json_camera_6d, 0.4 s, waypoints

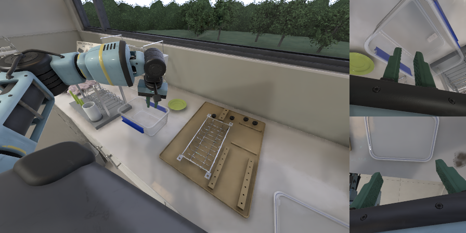R 456 196 151, 0 73 68, 97 18 -18, 90. L -105 -54 544, -19 57 80, -98 -10 -16, 22. Base. Head 26 43. Camera 1353, 0 -73 -68
{"right": {"position": [0.456, 0.196, 0.151], "rotation": [0.255, -0.658, 0.708, 0.967, 0.176, -0.184], "gripper": 0.090}, "left": {"position": [-0.105, -0.054, 0.544], "rotation": [0.016, 0.819, -0.574, -0.982, -0.097, -0.165], "gripper": 0.022}, "base": [0.000, 0.000, 0.000], "head": [0.462, 0.751]}

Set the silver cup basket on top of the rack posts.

{"right": {"position": [0.456, 0.196, 0.151], "rotation": [0.255, -0.659, 0.708, 0.967, 0.177, -0.184], "gripper": 0.090}, "left": {"position": [0.002, -0.017, 0.542], "rotation": [-0.306, 0.666, -0.681, -0.950, -0.165, 0.265], "gripper": 0.022}, "base": [0.000, 0.000, 0.000], "head": [0.463, 0.752]}
